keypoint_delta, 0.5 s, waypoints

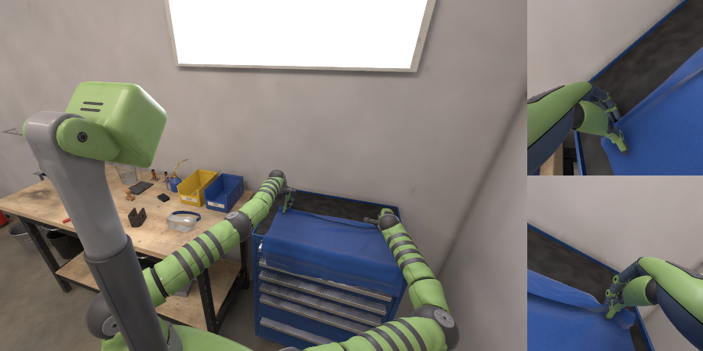R 559 773 909, 21 91 37, 44 -43 79, 0, tips 14 26 147, 26 40 142, 5 42 144. L 116 783 1067, -4 100 -5, -51 -7 -86, 43, tips 14 -12 147, 23 -70 144, 6 -70 144. Camera 1761, 0 48 88, 100 1 0

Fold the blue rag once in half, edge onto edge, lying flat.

R500500500t503532497i493488494m501489494 L489475474506500509495498490t501491501i500508498m500504499
